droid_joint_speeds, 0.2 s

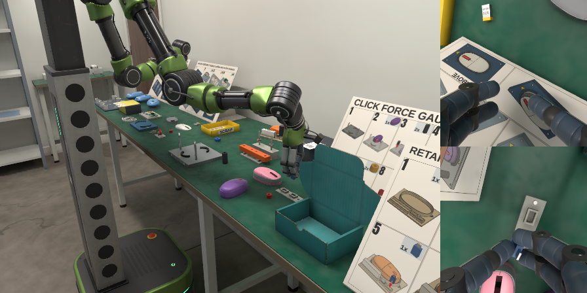R joints 68 25 70 40 -94 93, 349 -692 73, 0 0 -100, -92 -39 0, 0, tips 0 -8 146, 12 8 146, -12 10 147. L joints 14 9 104 -12 -112 -94, 507 281 132, 13 -46 -88, -23 85 -48, 28, tips 0 23 145, 12 -22 146, -12 -22 146. Torso joints 687. Base. Camera -295 -1385 505, 47 81 -35, 85 -52 -5

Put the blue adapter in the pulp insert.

[-0.39, -0.24, 0.49, -0.02, -0.03, 0.41, 1.00, 0.000, 0.005, -0.001, 0.000, -0.007, 0.000, 0.000, -0.006, -0.003, 0.00, 0.00, 0.01, 0.00, 0.00, 0.00, 0.78, 0.000, 0.000, 0.000, 0.000, 0.000, 0.000, 0.000, 0.000, 0.000, 0.000, 0.000, 0.000, 0.00]
